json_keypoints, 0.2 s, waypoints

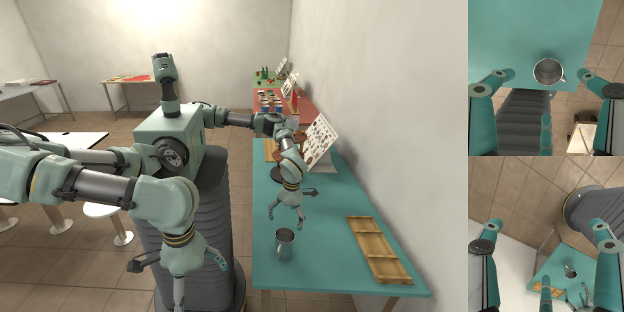R 172 -471 375, 0 0 -100, 0 100 0, 142, tips 0 -82 147, 71 41 147, -71 41 147. L 450 -103 208, 0 0 -100, 56 -83 0, 109, tips 0 63 147, 54 -31 147, -54 -31 147. Base. Camera 310 -753 867, -8 86 -50, 100 7 -4
{"right": {"points": [172.4, -471.3, 495.4, 172.3, -552.5, 375.5, 172.2, -390.4, 375.3], "thumb": [0.0, -81.8, 146.7], "index": [70.7, 40.8, 146.7], "middle": [-70.7, 40.8, 146.7]}, "left": {"points": [449.8, -103.2, 328.5, 486.1, -156.4, 208.3, 413.2, -49.5, 208.6], "thumb": [0.0, 62.9, 146.6], "index": [54.2, -31.4, 146.6], "middle": [-54.2, -31.5, 146.5]}, "base": [0.0, 0.0, 0.000]}

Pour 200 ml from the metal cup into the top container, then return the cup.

{"right": {"points": [172.3, -471.5, 495.4, 172.1, -552.8, 375.6, 172.2, -390.7, 375.2]}, "left": {"points": [444.4, -109.5, 284.4, 480.5, -164.4, 164.8, 409.5, -55.6, 164.0], "thumb": [0.0, 63.3, 146.5], "index": [54.7, -31.5, 146.5], "middle": [-54.3, -31.5, 146.5]}, "base": [0.0, -0.1, 0.000]}
